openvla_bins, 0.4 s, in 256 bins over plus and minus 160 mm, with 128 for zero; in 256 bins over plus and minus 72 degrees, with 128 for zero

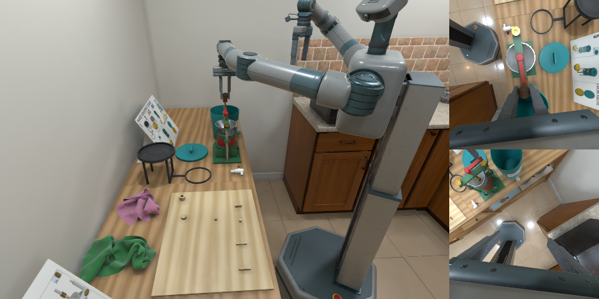R 395 -477 1304, 1 86 51, 63 -40 66, 128. L 3 -299 1384, 1 88 48, -100 2 -3, 29. Base. Camera 771, -1 -86 -51

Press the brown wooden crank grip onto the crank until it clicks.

128 128 128 128 128 128 255 128 134 131 127 128 128 2 128 128 128
